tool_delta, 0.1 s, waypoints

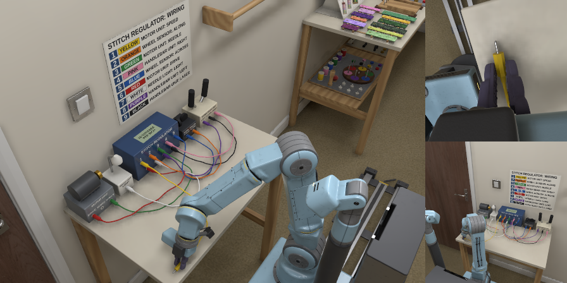R -101 1073 630, -20 94 -27, -80 0 60, 12. Base. Camera 1939, 0 67 74, 100 1 0

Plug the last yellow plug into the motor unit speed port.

R514508466499500500488 B500500500
